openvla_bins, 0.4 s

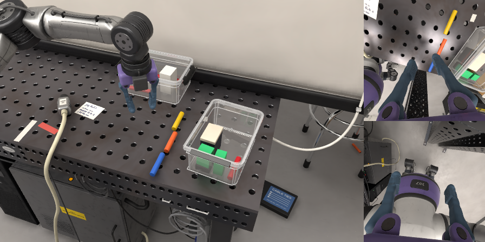R -378 234 424, 0 73 68, -33 65 -69, 100. L -103 -44 837, 0 67 75, 97 -19 17, 36. Camera 1540, 0 -73 -68

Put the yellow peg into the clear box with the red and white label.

128 128 128 128 128 128 255 157 116 152 132 163 164 92
